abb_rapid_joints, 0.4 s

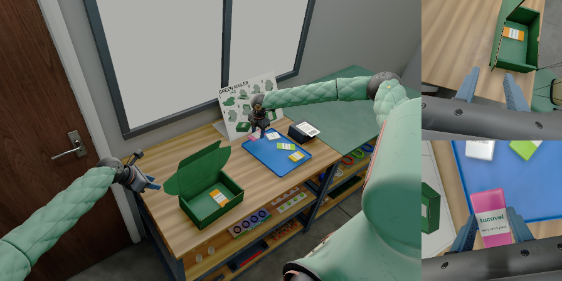R joints 94 54 -115 92 86 -72 124, 819 -428 101, 1 -11 -99, -99 -10 0, 49. L joints 94 60 -107 112 118 -47 -50, 719 204 221, 3 -65 -76, -100 -7 2, 40. Torso joints 757. Base. Camera 50 389 1022, 62 -41 -66, -56 -83 0
T_ROB_R: MoveAbsJ [94.2,53.9,-114.8,92.3,85.9,-71.7,123.6], vmax, fine, tool0;
T_ROB_R: g_MoveTo 48.9;
T_ROB_L: MoveAbsJ [94.3,60.3,-106.7,111.6,118.3,-47.0,-49.9], vmax, fine, tool0;
T_ROB_L: g_MoveTo 40.4;
Set_torso [757.5];
Set_base [0.0,0.0,0.0];

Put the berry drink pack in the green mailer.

T_ROB_R: MoveAbsJ [96.1,54.7,-115.0,100.8,83.9,-72.2,119.9], vmax, fine, tool0;
T_ROB_R: g_MoveTo 38.9;
T_ROB_L: MoveAbsJ [94.5,60.4,-106.7,111.7,118.3,-47.1,-49.8], vmax, fine, tool0;
Set_torso [755.7];
